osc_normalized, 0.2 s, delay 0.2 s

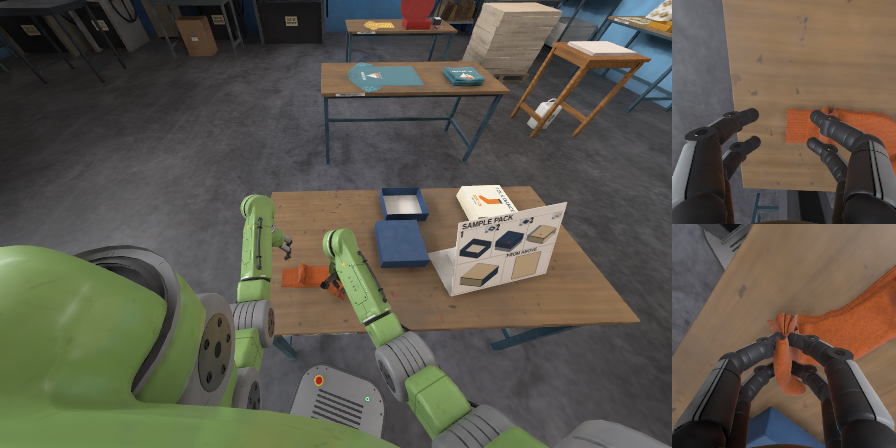R 413 87 71, -4 -10 -99, 43 90 -11, 0, tips 19 -7 147, 18 10 146, -18 10 146, -18 -9 147. L 445 363 106, 0 0 -100, 36 -93 0, 57, tips 18 37 147, 18 -36 146, -18 -36 147, -18 36 147. Base. Camera 105 24 838, 58 18 -79, 30 -96 0

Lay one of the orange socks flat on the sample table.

[0.032, 0.087, -0.034, -0.065, 0.024, 0.051, 1.00, 0.000, 0.000, 0.000, 0.000, 0.000, 0.000, 0.000, 0.000, 0.000, 0.000, 0.000, 0.000, 0.000, 0.000, 0.000, 0.000, 0.000, 0.000, 0.10, 0.000, 0.000, 0.000, 0.000, 0.000, 0.000, 0.000, 0.000, 0.000, 0.000, 0.000, 0.000, 0.000, 0.000, 0.000]
